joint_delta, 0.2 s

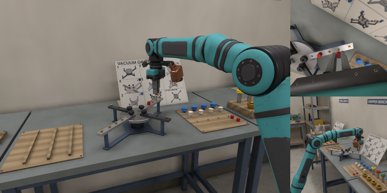R joints -5 22 70 0 89 152, 870 72 125, 0 0 -100, 55 -83 0, 15. Camera -25 487 412, 89 -35 -30, -37 -93 -2

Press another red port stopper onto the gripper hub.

R500500508500491500485
